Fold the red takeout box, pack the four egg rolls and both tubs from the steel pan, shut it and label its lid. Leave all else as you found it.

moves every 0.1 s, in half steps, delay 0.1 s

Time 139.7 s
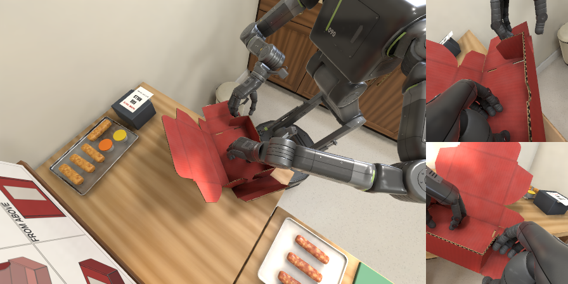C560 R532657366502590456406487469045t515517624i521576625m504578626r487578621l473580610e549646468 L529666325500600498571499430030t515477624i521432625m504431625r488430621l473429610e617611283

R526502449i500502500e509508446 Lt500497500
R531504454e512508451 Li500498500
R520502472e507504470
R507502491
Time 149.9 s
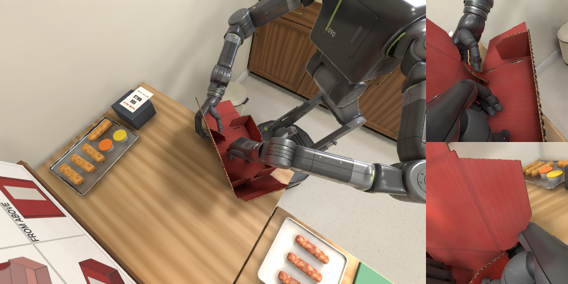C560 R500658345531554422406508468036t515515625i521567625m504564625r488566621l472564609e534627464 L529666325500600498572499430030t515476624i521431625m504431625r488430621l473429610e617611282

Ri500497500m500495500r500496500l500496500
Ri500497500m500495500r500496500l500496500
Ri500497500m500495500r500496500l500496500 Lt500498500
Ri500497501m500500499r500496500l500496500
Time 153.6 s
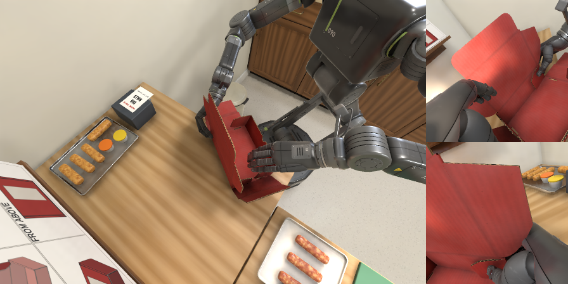C560 R500658344528554421405503468001t515534622i520550625m504551624r488551620l473548609e535629464 L545629301476596513597524501096t515512623i521394624m504394625r488393621l472396602e659588277

L549512431521438517500
L539540443517452513500
L525566459514472510500
L514584475509488505500
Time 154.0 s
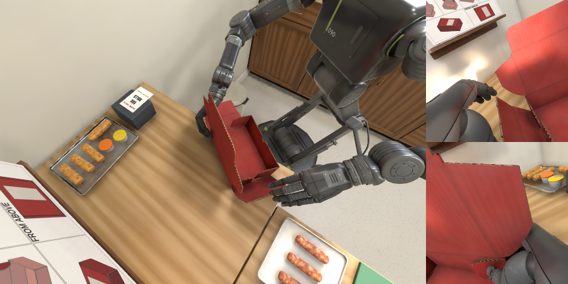C560 R500658344528554421405503468001t515534622i520550625m504551624r488551620l473548609e535629464 L553633288462591514587531538096t515512623i521394624m504394625r488393621l472395602e669581280

L505582485505496503500
L501550496
L500516500500500500500
hold
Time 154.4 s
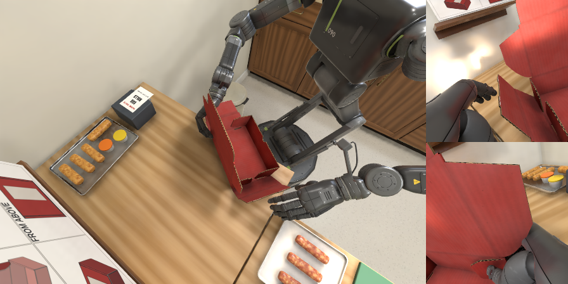C560 R500658344528554421405503468001t516534622i520550625m504551624r488551620l473548609e535629464 L555648285458589516584532544096t515512623i521394624m504394625r488393621l472395602e668583279

hold
hold
Rt502522491i499482491m501490494
L498498502
L496496503
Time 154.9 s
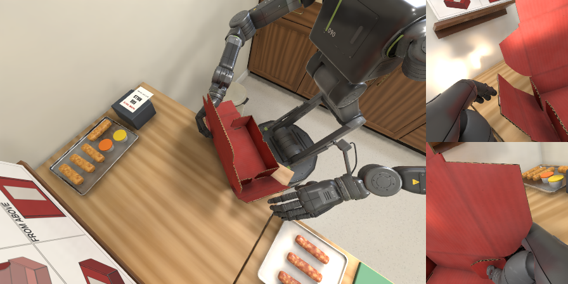C560 R500658344528554421405503468001t516534623i521550625m504550624r488551620l473548609e535629464 L555648285458590516584531544096t515512623i521394624m504394625r488393621l472395602e668584279

hold
Ri497483492 L500498502
hold
hold
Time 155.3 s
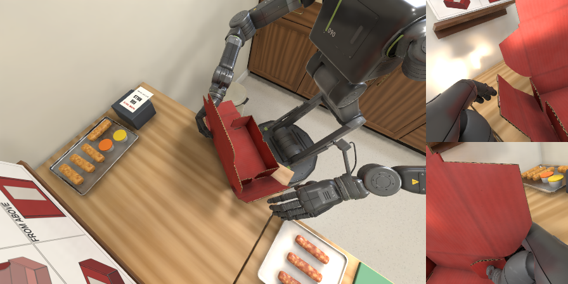C560 R500658344528554421405503468001t516534623i522550625m504550624r488551620l473548609e535629464 L555648285458590516584531544096t515512623i521394624m504394625r488393621l472395602e668584279

hold
hold
hold
hold
Rt501522492i498482491
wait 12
Rt500522491m501490494r500499500
hold
L498498502
L496496513
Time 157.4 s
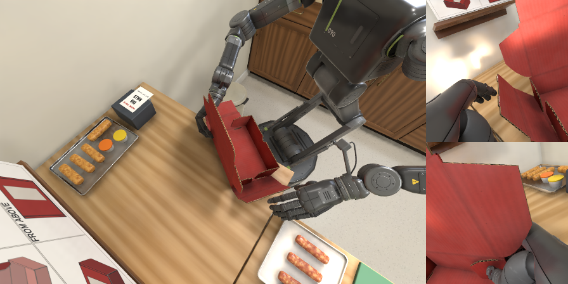C560 R500658344528554421405503468001t515534623i522549625m502550624r488551620l473548609e535629464 L555648285458590516584531544096t515512623i521394624m504394625r488393621l472395602e668584279

L491492530500502500500
L487488541
L487486543498500498500
L489484541495498497500
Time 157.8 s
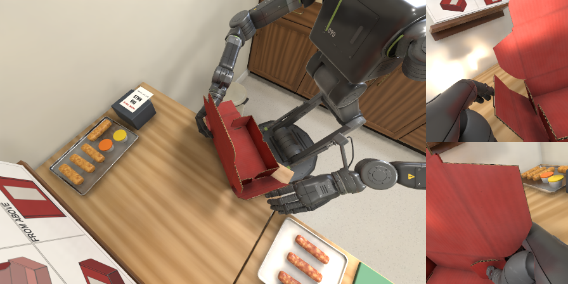C560 R500658344528554421405503468001t515533623i522549625m502550624r488551620l473548609e535629464 L553647290458590516584531543096t515512623i521394624m504394625r488393621l472395602e666585278

Rm503489494r500498500 L487484541493498497500
L485488541493498497500
L485494543491498495500
Rm499491495r500497499 L487498545491498495500
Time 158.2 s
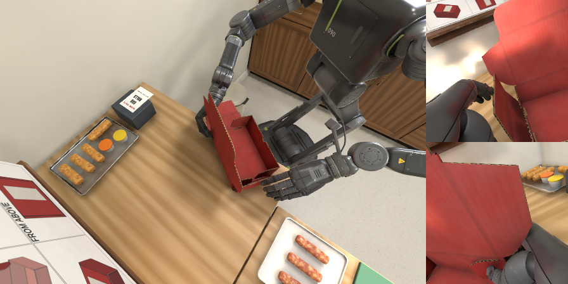C560 R500658344528554421405503468001t516533623i522549625m506550624r488551621l473548609e535629464 L550644299460591511584531544096t515512623i521394624m504394625r488393621l472395602e661588277

L487500543491498495500
L487506541491496495500i500501500
L487512541491496495500e452524494
L488518537489496494500
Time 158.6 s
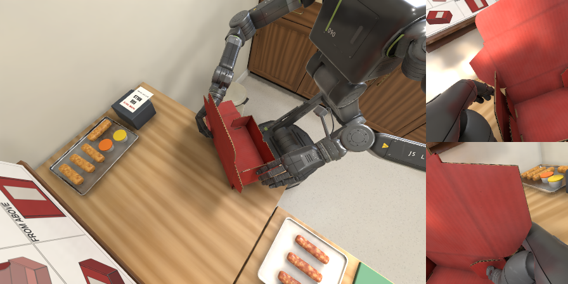C560 R500658344528554421405503468001t516533623i522549625m504550624r487550621l473548609e535629464 L548645306463593505584531543096t515512623i521394624m504394625r488393621l472395602e655593276

L489522532486496492500i500501500
L497530519486496492500i500502501
L502532500486496492500i500503501
L505524491491496493500i500506502
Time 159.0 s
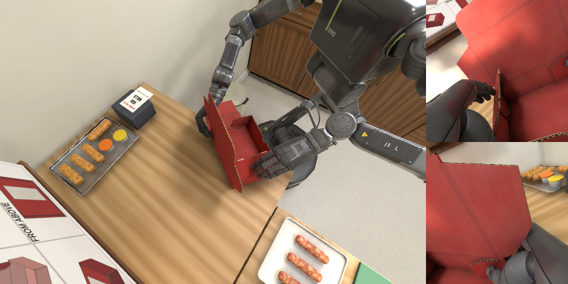C560 R500658344528554421405503468001t516533623i522549625m504550624r487550621l473548609e535629464 L546650311467594494584532543096t515512623i521392623m504394625r488393621l472395602e644599276

Li500508502
Li500510503
Li500511503
Li500514504
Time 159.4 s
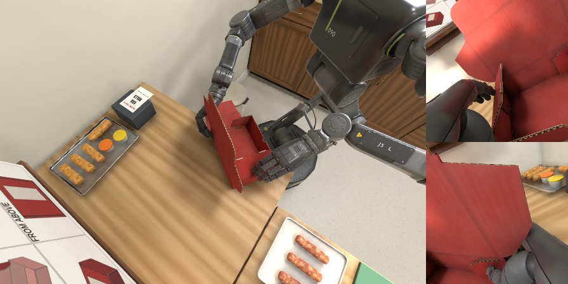C560 R500658344528554421405503468001t516533623i522549625m504550624r487550621l473548609e535629464 L547652310468594491584532544096t515512623i520393623m504394625r488393621l472395602e643600276

Ri497482490m501490494r501496498 Li501514504
Li501515504
L503506504i501512503
hold
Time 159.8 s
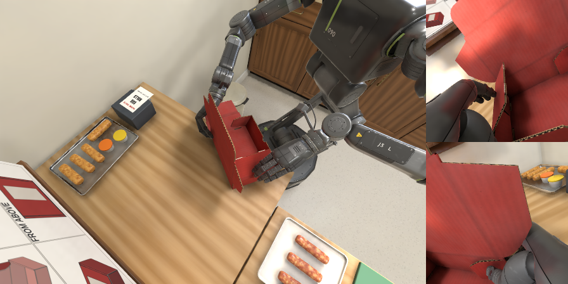C560 R500658344528554421405503468001t516533623i522549625m505549624r488550621l473548609e535629464 L547652310468594491584532544096t515512623i520397625m504394625r488393621l472395602e643600276

Li501510502
hold
hold
hold
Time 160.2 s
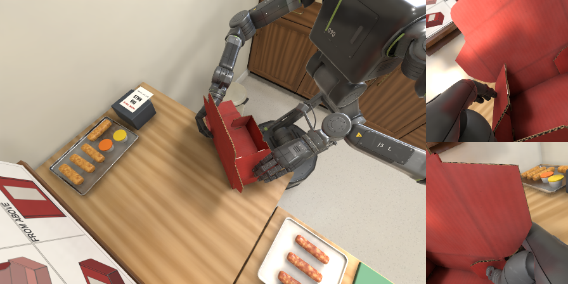C560 R500658344528554421405503468001t516533623i522549624m505549624r488550621l473548609e535629464 L547652310468594491584533544096t515512623i521399625m504394625r488393621l472395602e643600276

hold
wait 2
Rt500523492i497483491m500491495
hold
hold
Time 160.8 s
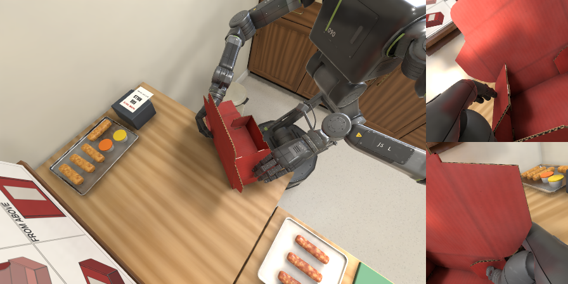C560 R500658344528554421405503468001t516533623i522549624m504549624r488550621l473548609e535629464 L547652310468594491584532544096t515512623i521399625m504394625r488393621l472395602e643600276

hold
hold
hold
hold
Li500510502
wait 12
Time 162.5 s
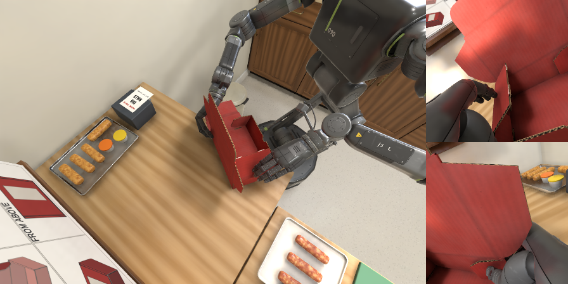C560 R500658344529554421405503468001t515533623i521549625m503549624r488550621l473548609e535629464 L547652310468594491584532544096t515512623i521399625m504394625r488393621l472395602e643600276

hold
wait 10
L495500509493498497500
L486494515486496498500
L481492518482494499500i501509502
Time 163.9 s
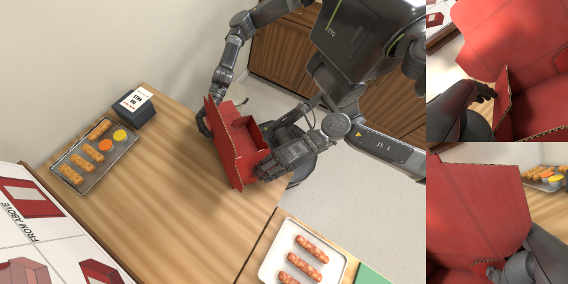C560 R500658344528554421405503468001t515533623i521549624m503549624r488550621l473548609e535629464 L546652310469594487583534544096t515512623i520402626m504394625r488393621l472395602e640602276

L479494520480494499500i502505501
L477496522477494498500i503503501
L477500522477494496500i503501500
L479504518480492489500i503500500
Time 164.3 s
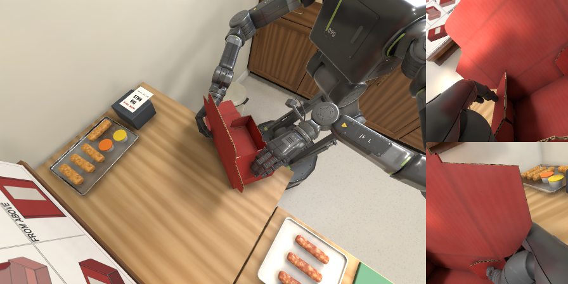C560 R500658344529554421405503468001t515533623i521549624m503549624r488550621l473548609e535629464 L542651313470591471581540543096t514513623i520407627m504394625r488393621l472395602e628608279

L480508512483492483500t501499500i502499500
L483510507490494477500i502498500
L486512502496494474500t502499501
L492514491506498477500i501498500e482488501
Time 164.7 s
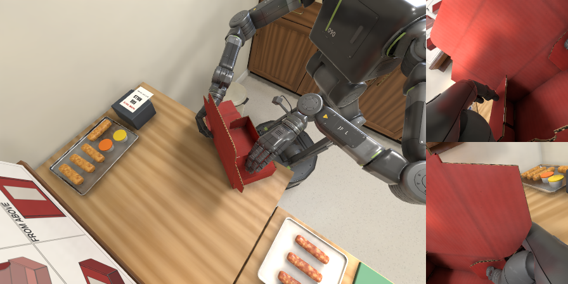C560 R500658344529554421405503468001t515533623i521549624m503549624r488550621l473548609e535629464 L539652314481590461583536543096t514513622i521406627m504394625r488393621l472395602e619611282

L495514485513500483500t502498501
L499510484512500490500
Li500499499
Rt499523491 Li499498499
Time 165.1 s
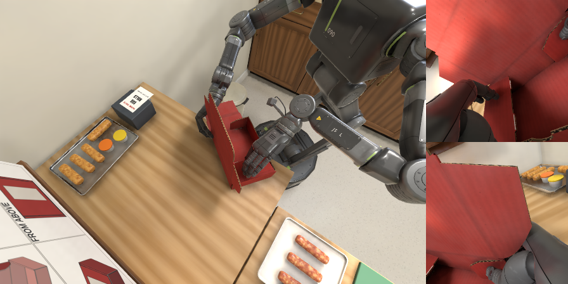C560 R500658344529554421405503468001t515533623i521549624m503549624r488549620l473548609e535629464 L539655313493594466586523545096t516512623i522403627m504394625r488393621l472395602e617609282

L500500500500500500500i499497499
Lt500499500i498500500
hold
Li499501500
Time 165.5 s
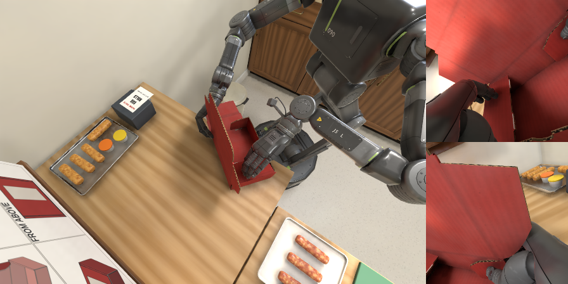C560 R500658344529554421405503468001t515533623i521549624m503549624r488549620l473548609e535629464 L539655312493594467586523545096t516512623i521401626m504394625r488393621l472395602e618609282

Lt499501500
Li499501500
Li499502501
Li500503501
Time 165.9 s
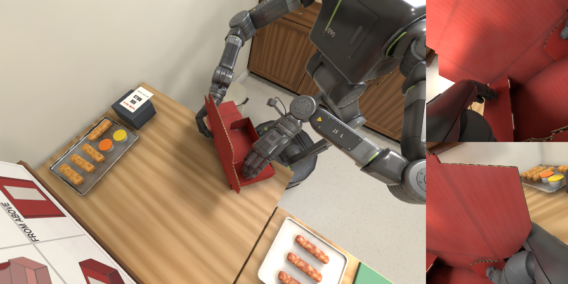C560 R500658344529554421405503468001t515533623i521549624m503549624r488549620l473548609e535629464 L538655312493594467586523545096t515513623i520401626m504394625r488393621l472395602e618609282

hold
L501502496502502502500i500501500
L501504492507506503500t500498501
L502506487509506503500
